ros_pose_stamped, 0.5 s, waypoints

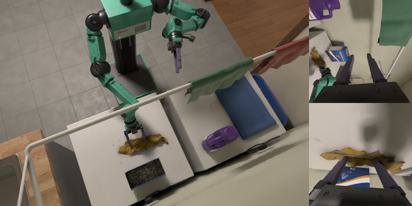R 715 -205 868, 66 0 -76, 0 100 0, 80. L 537 78 1294, 94 -33 -8, 9 1 100, 40. Camera 948 -281 2245, -29 18 -94, 40 92 6
right_pose: {position: {x: 0.7149, y: -0.2054, z: 0.8681}, orientation: {x: 0.000, y: 0.937, z: 0.000, w: 0.350}}
right_gripper: {position: 0.0800}
left_pose: {position: {x: 0.5372, y: 0.0778, z: 1.2936}, orientation: {x: 0.593, y: 0.434, z: 0.381, w: 0.561}}
left_gripper: {position: 0.0405}

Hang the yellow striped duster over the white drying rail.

right_pose: {position: {x: 0.7144, y: -0.2054, z: 0.8634}, orientation: {x: 0.000, y: 0.937, z: -0.001, w: 0.349}}
left_pose: {position: {x: 0.5372, y: 0.0777, z: 1.2935}, orientation: {x: 0.593, y: 0.434, z: 0.381, w: 0.561}}
